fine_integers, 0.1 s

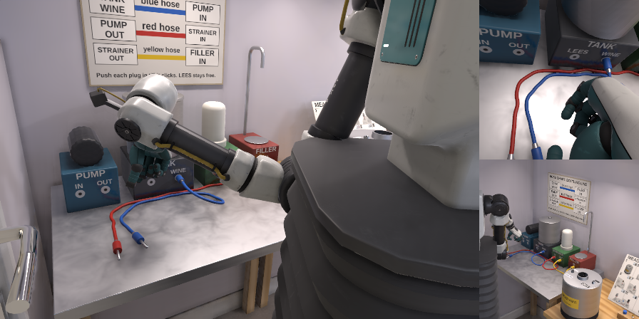R 447 -285 125, 23 23 -95, 4 -97 -23, 20, tips 16 23 106, 17 72 108, 6 43 74, -10 41 66, -21 39 60. Base. Camera 229 324 433, -1 -93 -35, -100 -1 6
44697,-28500,12456,-28856,-230,-3408,1981,1645,2256,10615,1664,7158,10783,569,4316,7431,-981,4057,6590,-2118,3884,5961,0,0,0

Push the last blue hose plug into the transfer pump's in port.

44636,-28527,12477,-28850,-232,-3432,2038,1648,2248,10616,1612,7181,10788,567,4317,7442,-983,4061,6587,-2091,3878,5966,1954,1232,751
